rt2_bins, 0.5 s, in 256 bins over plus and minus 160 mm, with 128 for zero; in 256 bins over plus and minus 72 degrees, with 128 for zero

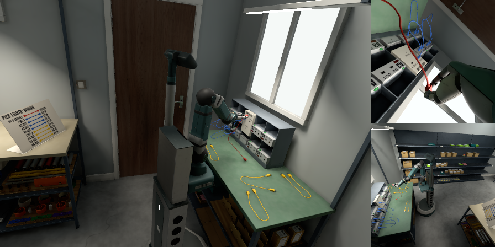R 557 184 391, 97 -23 -5, 22 97 -4, 4, tips 17 33 124, 16 58 125, 7 45 62. Base. Camera -506 -832 918, 44 79 -41, 89 -45 10

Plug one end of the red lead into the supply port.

0 87 168 65 132 153 139 255 129 135 124 130 121 124 128 128 128 128 128 128
